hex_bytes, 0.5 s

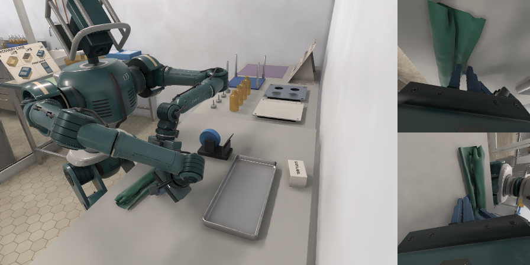R -157 542 626, -58 70 42, -59 -72 37, 2. L -156 529 697, -19 91 -37, 85 -3 -53, 14. Base. Camera 1440, -2 48 88, 100 5 0

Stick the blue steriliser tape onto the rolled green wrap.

800800800800800800F857D97F97DC8077A37EADE5800800800
